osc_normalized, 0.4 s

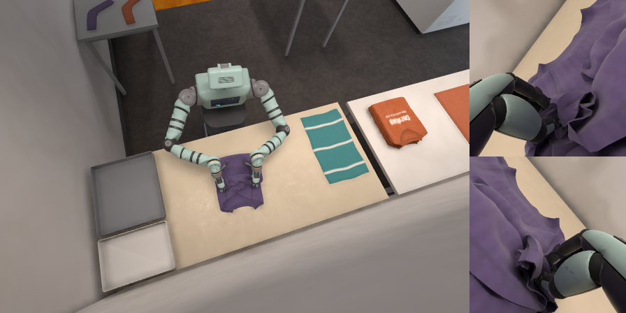R 657 -106 24, 13 2 -99, 98 12 13, 0, tips 15 37 103, 18 50 106, 2 48 106. L 662 101 24, 12 -1 -99, -99 8 -13, 0, tips 15 -37 102, 19 -51 106, 4 -48 105. Base. Camera 960 -116 1430, -33 8 -94, 17 98 3

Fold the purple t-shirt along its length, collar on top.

[0.021, 0.001, 0.011, 0.003, -0.003, 0.002, 0.99, 0.000, 0.000, 0.000, 0.000, 0.000, 0.000, 0.000, 0.000, 0.000, 0.022, -0.001, 0.013, -0.002, -0.004, -0.001, 1.00, 0.000, 0.000, 0.000, 0.000, 0.000, 0.000, 0.000, 0.000, 0.000, 0.000, 0.000, 0.000]
